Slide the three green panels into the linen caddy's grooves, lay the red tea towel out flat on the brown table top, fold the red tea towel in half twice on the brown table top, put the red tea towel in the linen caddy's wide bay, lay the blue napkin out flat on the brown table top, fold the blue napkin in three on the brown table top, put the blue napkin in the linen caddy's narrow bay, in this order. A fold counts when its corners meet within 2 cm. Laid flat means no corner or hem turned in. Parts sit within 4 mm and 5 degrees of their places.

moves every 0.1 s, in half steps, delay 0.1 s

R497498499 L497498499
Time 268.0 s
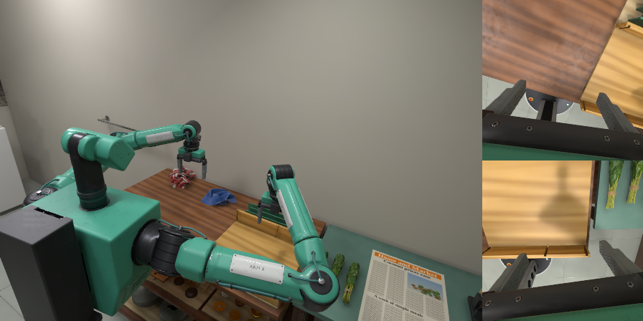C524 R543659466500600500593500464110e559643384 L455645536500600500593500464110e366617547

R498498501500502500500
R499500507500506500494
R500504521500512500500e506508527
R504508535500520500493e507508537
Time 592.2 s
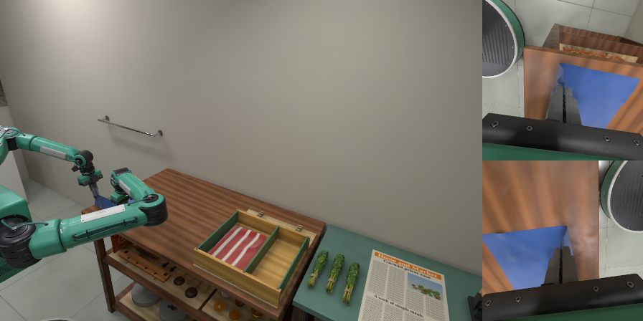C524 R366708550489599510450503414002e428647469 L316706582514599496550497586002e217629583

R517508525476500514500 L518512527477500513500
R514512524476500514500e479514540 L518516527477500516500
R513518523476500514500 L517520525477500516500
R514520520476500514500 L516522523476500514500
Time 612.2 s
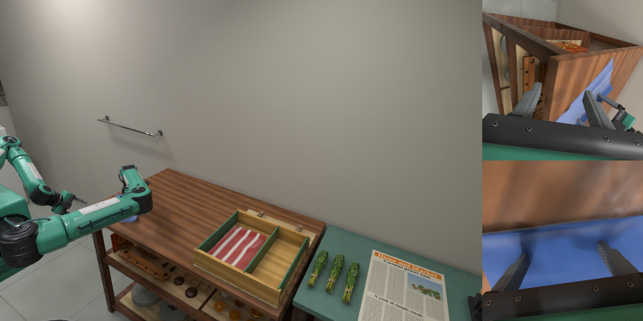C524 R363723582500600500522500402105e405658499 L304717561547571552536431562065e211642585

R482500492502460499500
R481500490500460500500
R480502489500462500500
R478500490500462500500
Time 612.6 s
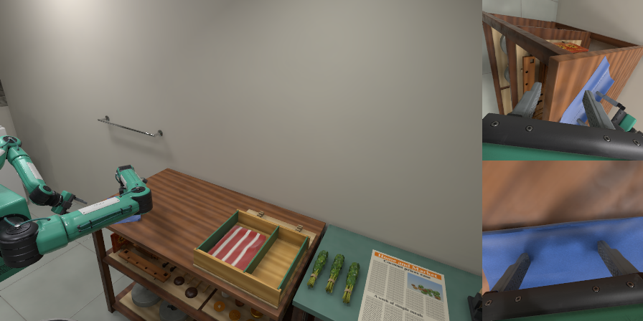C524 R359723581500600500548500412105e405658500 L304717562547571552536431562065e211642585

R478500490500460500500
R479502491500460500500
R480502493500462500500
R479502496500464500500
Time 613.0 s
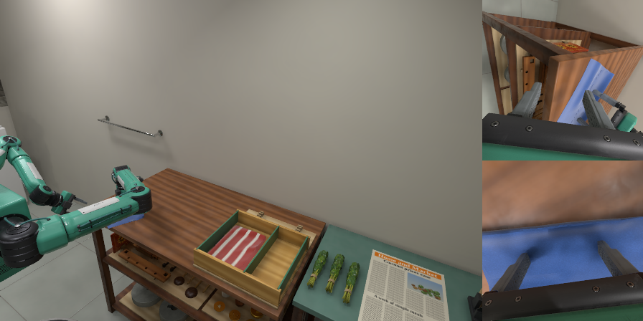C524 R355723579500600500571500429105e404658500 L304717561547571552536431562065e211642585

R480502497500464500500
R485502497500468500500
R487502498500474500500
R490502499500482500500
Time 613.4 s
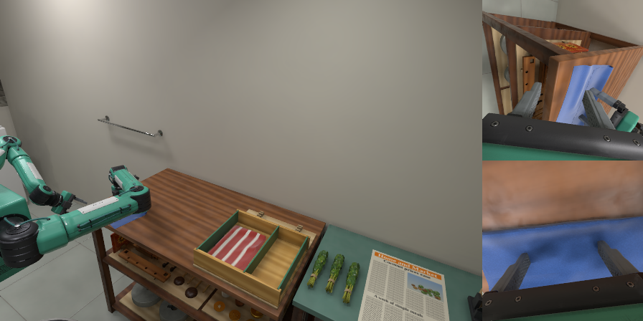C524 R351723579500600500586500449105e403658502 L304717562547571552536431562065e211642585

R493502499500490500500
hold
R499502498500498500500
hold
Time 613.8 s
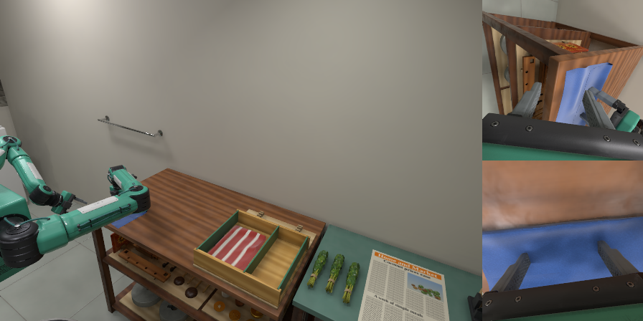C524 R350723579500600500590500457105e402658502 L304717561547571552536431562065e211642585

hold
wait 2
R501492497
R501480497500500500496
R501466493503504501500
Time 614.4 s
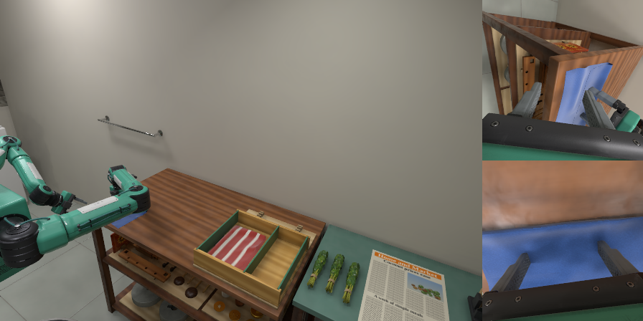C524 R350723579500600500591500457105e402658502 L304717562547571552536431562065e211642585

R501460486504510502500
R503470477507520505500
R503482473510528506497
R504492470510532506507
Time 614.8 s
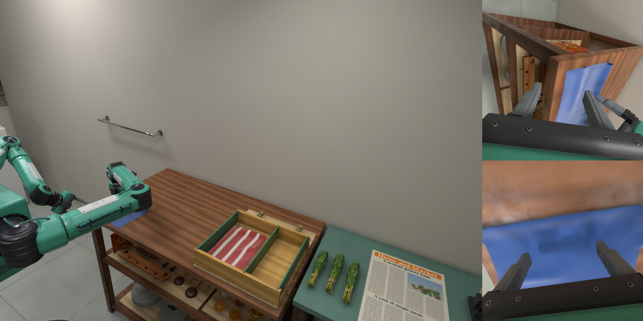C524 R350716576498600504585504448098e407655498 L304717562547571552536430562065e211642585

R503494469511532507500e532498471
R502494467509534508500
R503492469511534507495
R503494469511532507500
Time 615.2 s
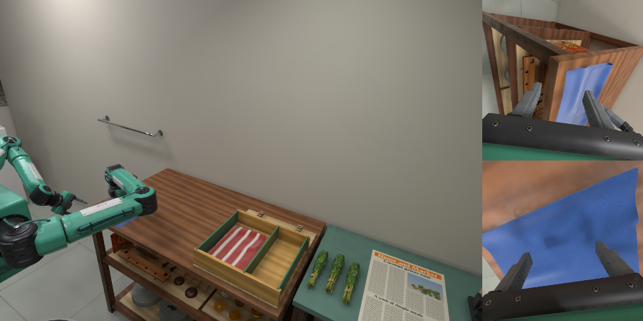C524 R351715571495599512572511432098e413655492 L304717562547571552536431562065e210642585

R505496468510532506497
R505496468510532506500
R505494468511532507500
R505494468509532508500
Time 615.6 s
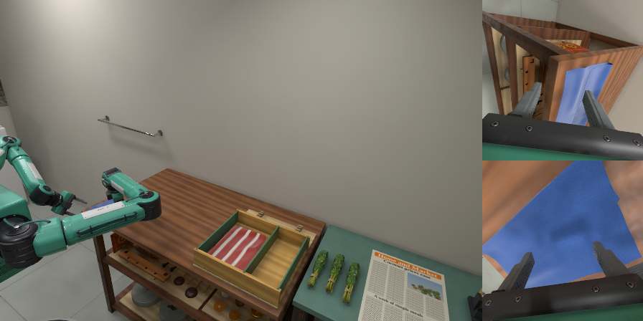C524 R352714564495598521553521418092e418655485 L304717562547571552536431562065e210642585

R505494468509532508496
R505494468510532506500
R506494469510532506500
R506494469511534507500
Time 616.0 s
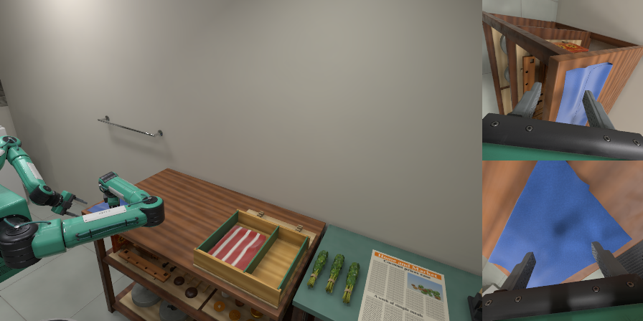C524 R353713558495595530530530409088e423656478 L304717561547571552536431562065e210642585

R506494469511534507495
R505494468510532506500 L499500498
R505494468510532506500 L499500498500500500504
R506494469510532506500 L499502498
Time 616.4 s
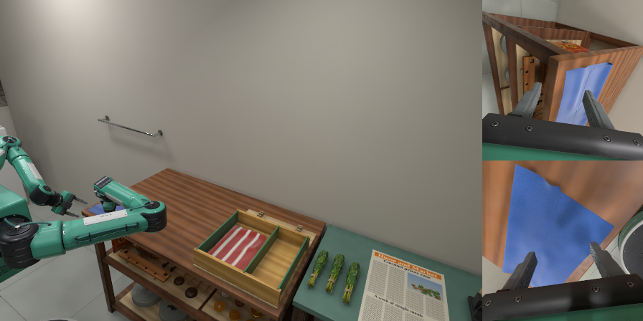C524 R354712551499593538506538408083e427658472 L304717561547571552536431562065e210642585

R507494468511532507496e509504479 L500502500498500501500
R506494469511532507500 L502504503
R506494467510534506500 L503504505498500501500
R505496468510534506500 L503504505498500501500
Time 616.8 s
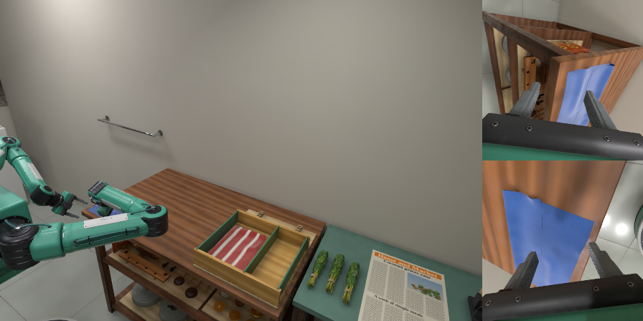C524 R356711545504589545482545413079e429659467 L304718562547572551537431563069e210643584

R506502469512532505495 L503508505
R506512469514526501500 L502508503498500501500e505496502
R503524469517518497497 L502506503497500502504
R499536470521510493500 L502504503
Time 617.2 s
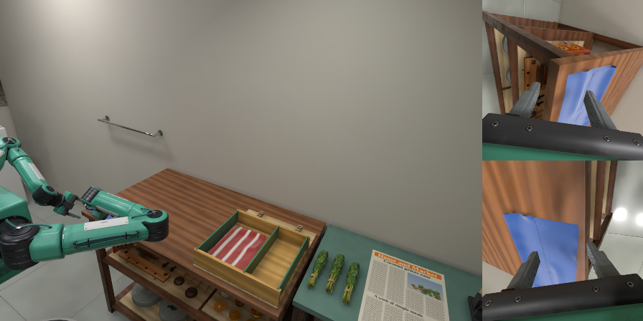C524 R357712538512585551461551423074e430662464 L305720563546573550537433564069e210643584

R498546476522504490500 L502506503498500501497
R497536483517500490500 L501504502
R498522488509500492500
R499510494505500497500
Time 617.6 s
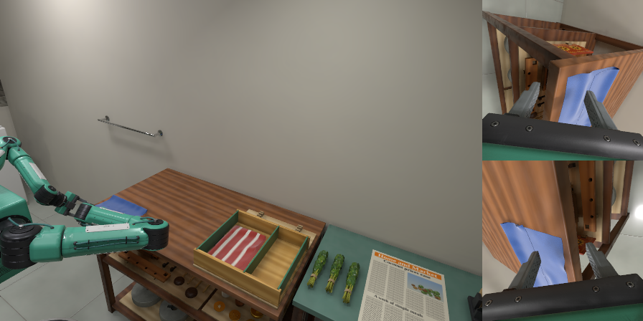C524 R357720534519576562461564434071e430671462 L306721564545574549538434565070e210643585

R498502497502500499500
hold
hold
hold
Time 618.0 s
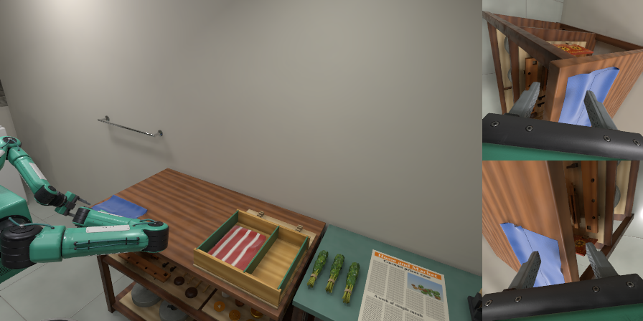C524 R357722533521575563462566435071e430672462 L306721564545574549538434565070e210643585

hold
R500502500 L500500500
R501504502 L501504502
R501508502 L502508503
R501510502 L503512505
R500514504 L504514507
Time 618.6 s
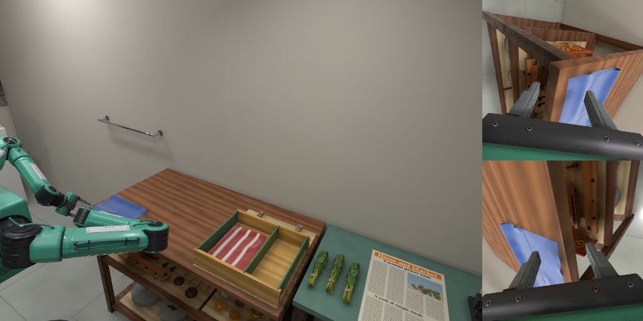C524 R357723533521574563462566435071e430673462 L306722565545574549538434565070e210643585

R501514506 L507516508
R501516506 L507516508
R502516503 L506518506
R501516502 L502516503
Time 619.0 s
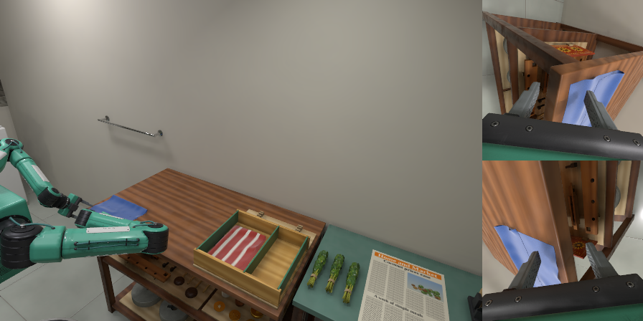C524 R357726535521575563462566435071e430675462 L307726567545574549538434565070e211646585

R500512500 L500512500
R499508498 L499508498
R499504498 L499506498
R499504498
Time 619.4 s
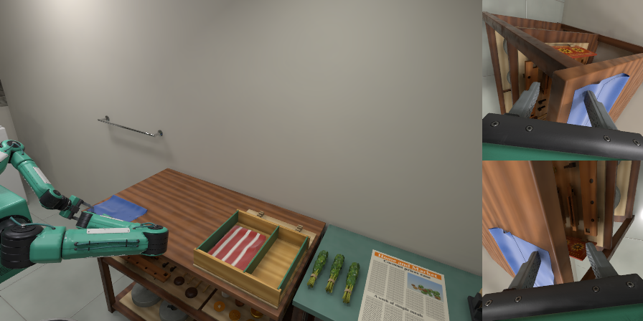C524 R358729535521574563462566435071e429677461 L308729567545574549538434565070e212648585

hold
L498500497
R498502497 L497500495
R496502493 L495500491
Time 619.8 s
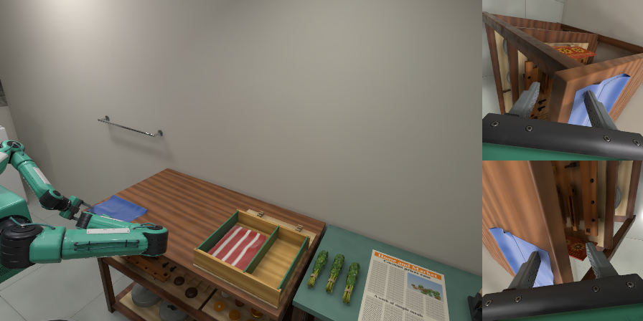C524 R358729535521574564462567435071e429677461 L307729567546574550537433565070e212649585

R494502490 L493500488498500501500
R492502486 L491500484e504496500
R491504484 L490500483
R491504484 L489500481
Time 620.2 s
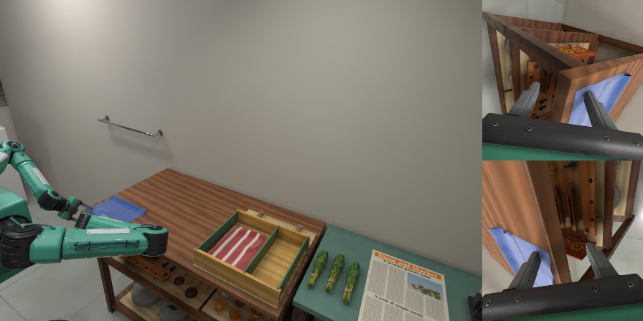C524 R357729534521574564462567435071e429677461 L306729565545574549538434565070e212649585

R491502484 L487502482
R491502484 L490502483
R492504486 L490502483
R492504486 L490502483
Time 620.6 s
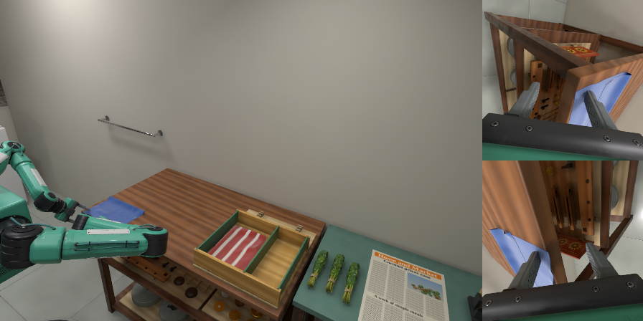C524 R355729531521574564462567435071e429678461 L304729562545574550537434565070e212650586

R493504488e500496500 L491502484
R494504490 L494502490
L496502493
hold
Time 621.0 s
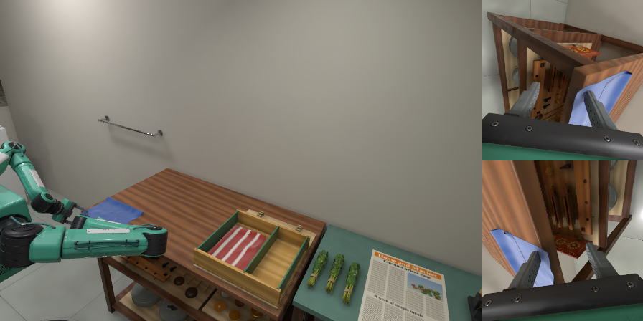C524 R354729529521574564462567436071e429678462 L303729559546574549538434565070e212650586

R500502496
hold
hold
R500498500 L500498500
R501494502498500501489 L501492502498500501490
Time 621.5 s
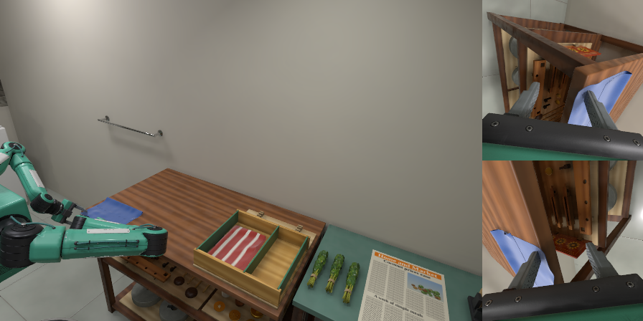C524 R354729529521574564463567436071e429678462 L303729559546574550538434565070e212651586

R502490503 L502488503
R503488501498500501485 L502488503500500500486
R504490502 L503490505
R503492505500500500491 L503490505500500500491
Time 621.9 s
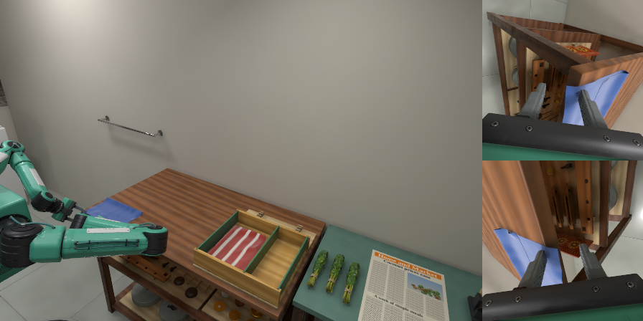C524 R355727530521574564462566435050e429677462 L303727560545574549538434565050e212649585

R504490507 L503490505
R503492505500500500490 L505490504500500500490
R503490505 L506490506
R503492505500500500490 L504490507500500500490
